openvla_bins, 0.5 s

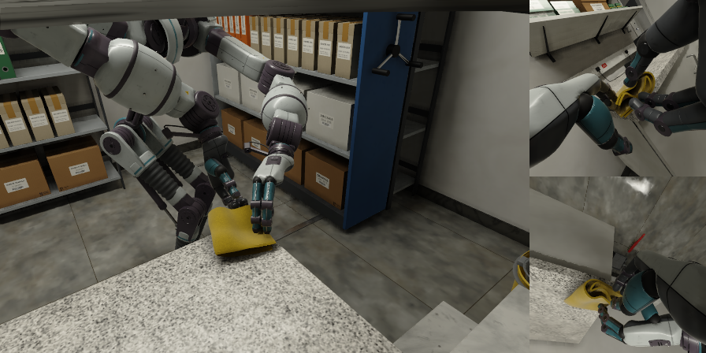R -70 50 815, 48 58 -66, 11 71 70, 15, tips 21 40 153, 30 76 155, 6 76 154. L 0 106 797, -5 100 -2, 16 3 99, 96, tips 22 0 153, 30 -116 155, 6 -116 154. Camera 1339, -3 -87 -48

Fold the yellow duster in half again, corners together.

103 118 104 176 117 151 91 129 118 128 128 138 128 128 138 128 128 128 128 128 128 128 203 128 128 128 128 129 128 127 127 128
